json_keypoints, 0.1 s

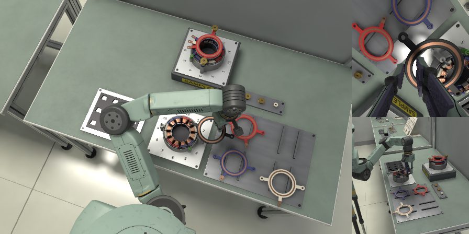R 603 -89 149, 1 -1 -100, -71 71 -1, 21. Base. Camera 246 -37 1193, 30 11 -95, 33 -94 0
{"arm": {"points": [601.4, -88.1, 269.0, 617.0, -103.4, 149.2, 588.2, -74.7, 148.7]}, "base": [0.0, 0.0, 0.000]}

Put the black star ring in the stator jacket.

{"arm": {"points": [587.2, -23.4, 266.1, 597.9, -34.4, 146.2, 576.7, -13.2, 146.1]}, "base": [0.1, 0.0, 0.000]}
